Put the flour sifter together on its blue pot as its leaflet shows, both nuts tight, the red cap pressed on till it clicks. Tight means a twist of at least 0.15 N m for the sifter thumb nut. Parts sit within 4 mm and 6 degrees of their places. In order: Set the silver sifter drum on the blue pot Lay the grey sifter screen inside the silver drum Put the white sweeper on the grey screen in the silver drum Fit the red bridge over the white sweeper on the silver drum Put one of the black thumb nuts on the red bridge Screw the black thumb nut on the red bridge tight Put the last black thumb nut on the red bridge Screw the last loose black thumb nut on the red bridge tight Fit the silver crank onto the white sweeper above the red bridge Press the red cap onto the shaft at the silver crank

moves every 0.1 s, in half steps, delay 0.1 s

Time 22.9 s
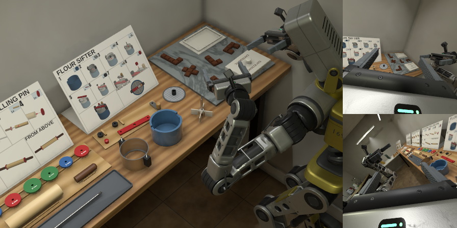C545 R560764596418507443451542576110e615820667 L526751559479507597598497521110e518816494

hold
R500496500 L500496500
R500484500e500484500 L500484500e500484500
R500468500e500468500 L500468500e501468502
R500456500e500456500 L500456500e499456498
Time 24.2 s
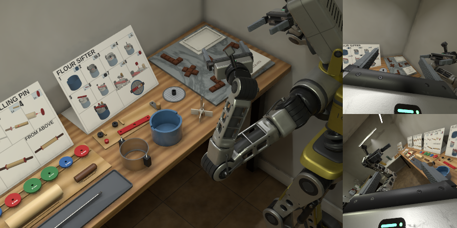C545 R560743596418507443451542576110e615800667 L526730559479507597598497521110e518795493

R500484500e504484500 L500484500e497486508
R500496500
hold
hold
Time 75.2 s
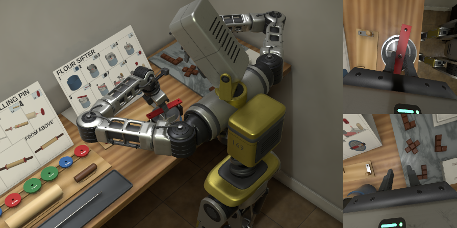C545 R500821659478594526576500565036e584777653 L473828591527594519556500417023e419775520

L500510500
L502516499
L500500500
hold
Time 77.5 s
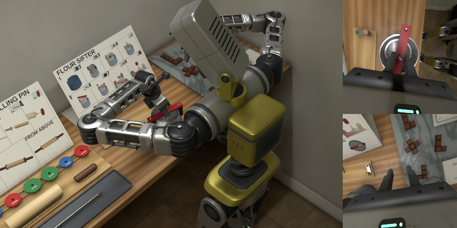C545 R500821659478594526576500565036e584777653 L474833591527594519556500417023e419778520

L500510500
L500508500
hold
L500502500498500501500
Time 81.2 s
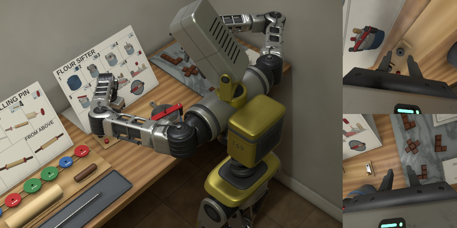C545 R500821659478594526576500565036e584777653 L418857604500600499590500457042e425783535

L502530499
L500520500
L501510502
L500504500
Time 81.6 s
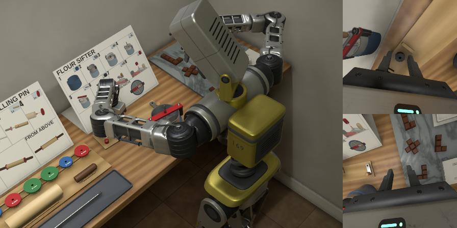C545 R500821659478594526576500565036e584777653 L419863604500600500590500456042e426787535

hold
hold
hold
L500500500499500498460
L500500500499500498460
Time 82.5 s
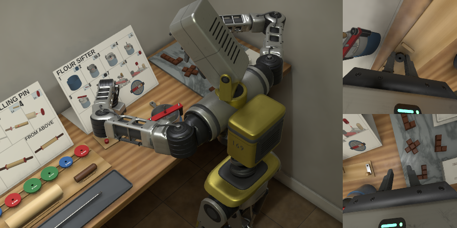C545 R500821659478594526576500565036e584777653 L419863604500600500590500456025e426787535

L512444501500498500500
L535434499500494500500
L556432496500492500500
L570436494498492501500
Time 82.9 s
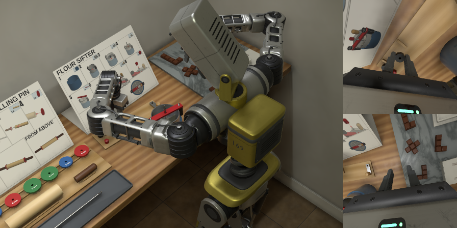C545 R500821659478594526576500565036e584777653 L424850604500600501591500459025e424782534

L582442495497494499500
L589448496499494498500
L591452496499492498500
L592456495499492498500
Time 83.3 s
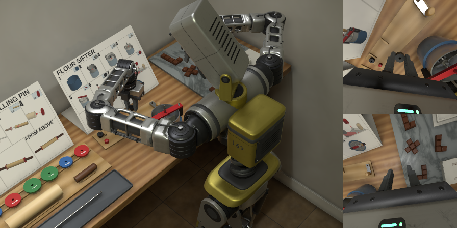C545 R500821659478594526576500565036e584777653 L444836603500600500594500465025e424774534

L592458495500492500500
L594462494500492500500
L597466495499492498500
L597470495499492498500e528478542
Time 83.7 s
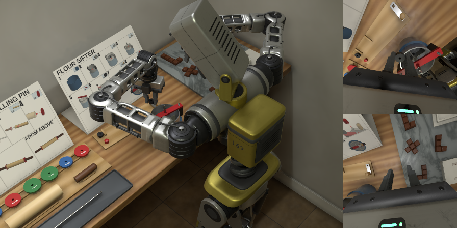C545 R500821659478594526576500565036e584777653 L463828602500600500595500470025e426770538

L592478495498494501500e531480543
L583486495500494500500e528488538
L566498496499494498500e525492530
L547510496499496498500e520504524
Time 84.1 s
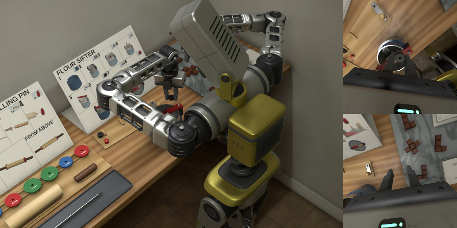C545 R500821659478594526576500565036e584777653 L482824601500600500597500475025e432766547

L528516498e511512515
L511516499e502508504
L502512499
hold
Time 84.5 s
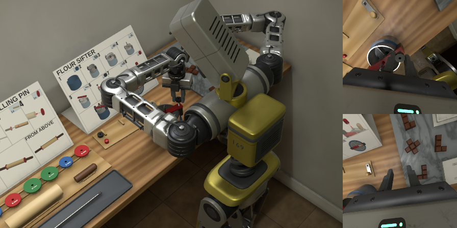C545 R500821659478594526576500565036e584777653 L487827600500600499597499476025e435767551

hold
hold
L499500503
L499502503
L498506501
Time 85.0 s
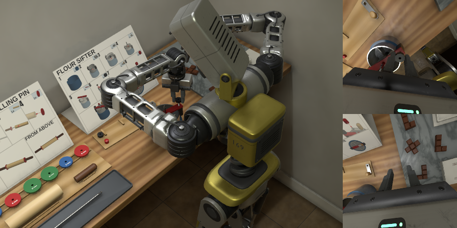C545 R500821659478594526576500565036e584777653 L487828600500600499597499476025e435768551

L500510500
L500510500
L500510500
L500510500
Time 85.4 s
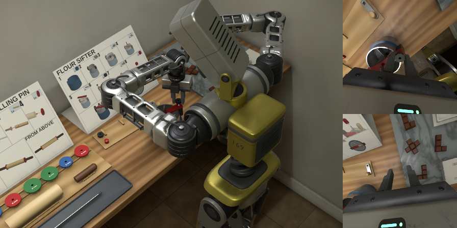C545 R500821659478594526576500565036e584777653 L487829600500600499597499476025e435768551

L500514500
L500510500
hold
hold
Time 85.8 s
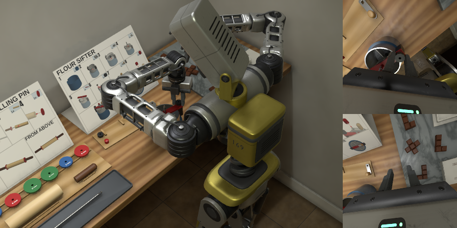C545 R500821659478594526576500565036e584777653 L487831600500600499597499476025e435769551

hold
L498502501500542500500
L498502501500586500500
L498502501500600500500
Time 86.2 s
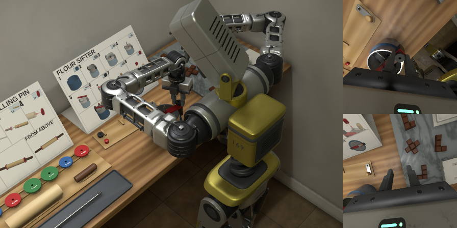C545 R500821659478594526576500565036e584777653 L487831600500600499590499455025e435770551

L500502500502602499500
L500502500502602499500
L500502500500604500500
L500502500500604500500
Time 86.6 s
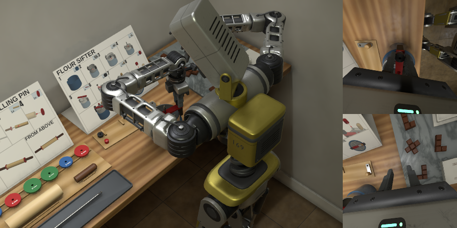C545 R500821659478594526576500565036e584777653 L487831600500600500533500406025e435770551

L500502500500602500500
L500502500500602500500
L500502500500604500500
L500502500500604500500
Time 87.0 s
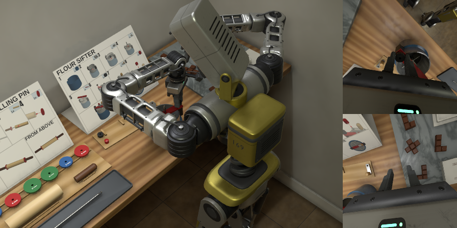C545 R500821659478594526576500565036e584777653 L487831601500600500458500409025e435771551

L500502500499602498500
L500502500499602498500
L500502500500604500500
L499502498500604500500
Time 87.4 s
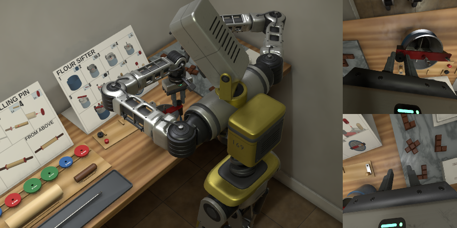C545 R500821659478594526576500565036e584777653 L487831601500600500406500465025e435772551

L499500498499602498500
L499500498499602498500
L498500501500596500500
L498500501502558499500
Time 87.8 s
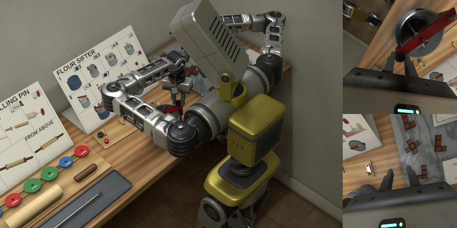C545 R500821659478594526576500565036e584777653 L487831600500600499409500541025e435772551

L500500500502520499500
hold
hold
L500500500500500500515
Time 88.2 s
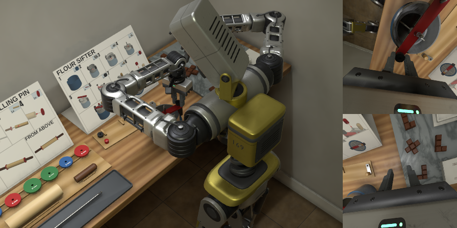C545 R500821659478594526576500565036e584777653 L487831600500600500417500556025e435772551

L500500500500500500508
L500500500500492500500
L500500500500454500500
L500500500500414500500
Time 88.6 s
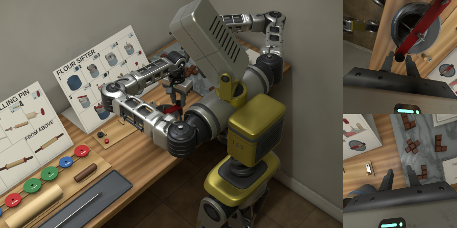C545 R500821659478594526576500565036e584777653 L487831600500600500414500550033e435772551

L500500500500396500500e500496500
L500500500500394500500
L500500500500394500500
L500502500499392498500
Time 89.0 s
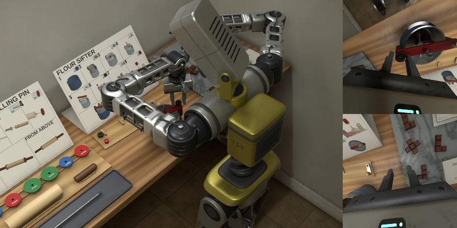C545 R500821659478594526576500565036e584776653 L487831600500600500403500475033e435772551

L500500500499392498500
L500500500500394500500e503492503
L500500500498394501500
L500500500500392500500
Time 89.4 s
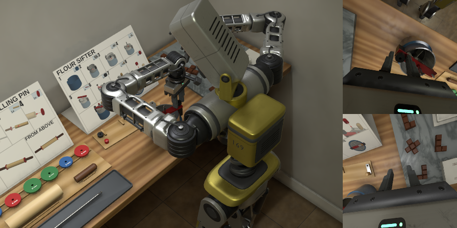C545 R500821659478594526576500565036e584777653 L487832600500600500452500412033e435771551

L500498500500392500500
L500500500500394500500
L501500502500394500500
L500500500500394500500
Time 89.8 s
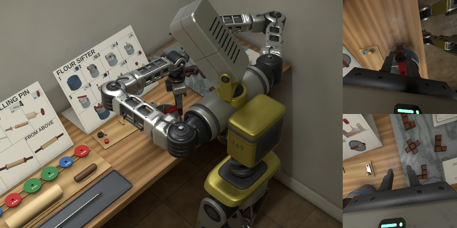C545 R500821659478594526576500565036e584777653 L487831601500600500532500405033e435771551

L500500500500392500500
L500500500498392501500
L500500500498394501500
L500500500501394502500
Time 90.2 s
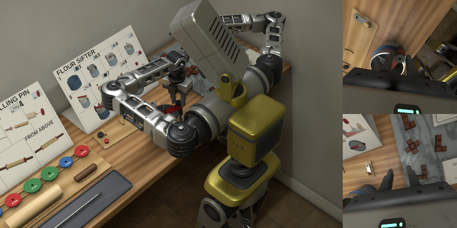C545 R500821659478594526576500565036e584777653 L487831601500600499591499458033e435770551

L500500500501392502500
L500500500500392500500
L500500500500394500500
L500500500500394500500e500492500
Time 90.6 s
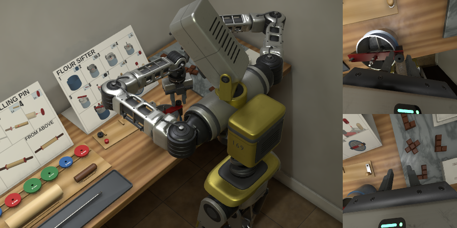C545 R500821659478594526576500565036e584777653 L487831601500600500592500538033e435770551

L500500500500394500500
L500502500500394500500
L500502500500392500500
L500500500498392501500
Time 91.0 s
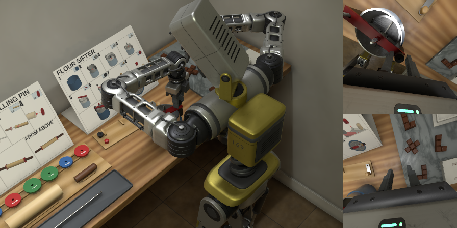C545 R500821659478594526576500565036e584777653 L487832601500600500526500597033e435769551

L500498500498394501500
L500500500500400500500e503488501
L500500500500438500500
L500500500500480500500
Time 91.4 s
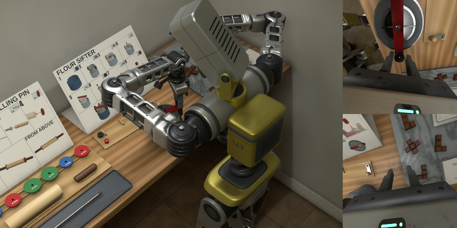C545 R500821659478594526576500565036e584777653 L487832601500600500462500593033e436767551

L500500500
L500500500500500500481
hold
L500500500
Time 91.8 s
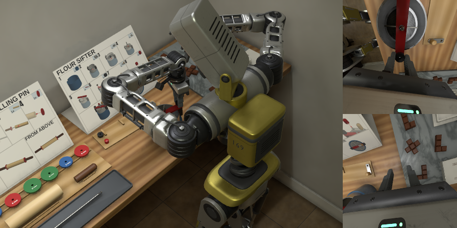C545 R500821659478594526576500565036e584777653 L487831601500600500459500591024e436767551

hold
L500500500500508500500
L500500500500546500500
L500500500500586500500
L500500500500604500500
